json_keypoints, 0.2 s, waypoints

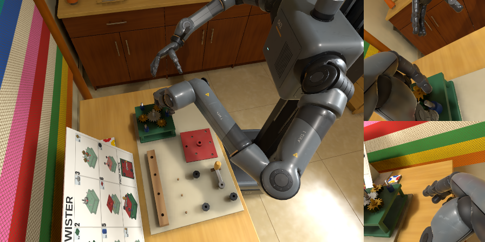R 526 -115 116, -9 80 -60, 100 9 -3, 96, tips 17 -13 122, 29 106 123, 6 107 125, -18 107 121. L 525 90 121, 1 0 -100, -49 87 0, 15, tips 17 -24 124, 25 -68 125, 6 -43 75, -13 -40 66. Base. Camera 508 615 827, -4 -55 -84, -100 4 2
{"right": {"points": [536.8, -210.4, 187.5, 468.3, -120.2, 117.3, 583.7, -109.6, 114.0], "thumb": [16.9, -12.6, 122.0], "index": [29.1, 106.0, 123.5], "middle": [5.6, 106.9, 124.6], "ring": [-18.0, 106.8, 121.1]}, "left": {"points": [524.2, 90.2, 241.1, 516.8, 105.5, 121.1, 534.0, 75.2, 121.2], "thumb": [16.7, -24.5, 123.7], "index": [25.4, -68.3, 125.1], "middle": [5.6, -43.5, 74.5], "ring": [-13.1, -40.4, 66.4]}, "base": [0.0, 0.0, 0.000]}

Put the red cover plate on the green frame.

{"right": {"points": [536.9, -210.5, 187.4, 468.3, -120.2, 117.3, 583.8, -109.7, 113.9], "thumb": [16.8, -12.6, 122.0]}, "left": {"points": [521.2, 94.6, 266.0, 511.9, 113.3, 146.0, 529.9, 75.6, 146.0], "thumb": [16.7, -17.5, 123.7], "index": [26.4, -75.3, 125.1], "middle": [5.6, -43.6, 74.3], "ring": [-13.3, -40.4, 65.9]}, "base": [0.1, 0.1, 0.000]}
